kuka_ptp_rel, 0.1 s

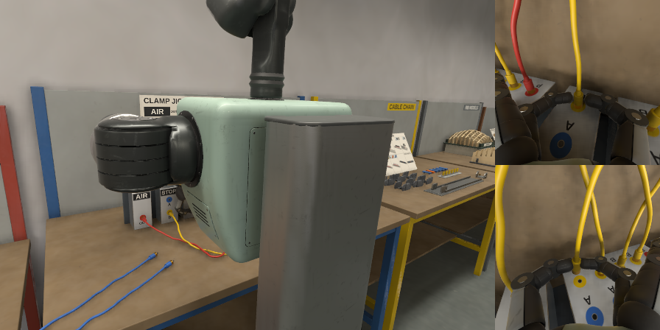R joints 98 57 -122 79 -45 21 28, 619 -385 39, 21 33 -92, -4 94 33, 7, tips 0 -14 127, 23 104 128, 0 10 129, -23 103 128. L joints 89 -1 -111 59 -48 10 63, 652 -112 41, 17 -34 -92, 8 94 -33, 17, tips 0 20 127, 23 -103 129, 0 -14 130, -23 -102 130. Torso joints 762. Base. Camera -389 336 527, 80 -55 -25, -55 -83 4

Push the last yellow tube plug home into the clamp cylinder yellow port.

R: PTP_REL {A1 0.11, A2 0.15, A3 0.01, A4 0.24, A5 -0.05, A6 -0.11, A7 0.02}
R: GRIP(0.0)
L: PTP_REL {A1 1.22, A2 1.56, A3 0.53, A4 3.50, A5 -0.74, A6 -1.02, A7 0.34}
L: GRIP(27.7)
L: SET_middle({middle_x 0.0, middle_y 1.7, middle_z 1.0})
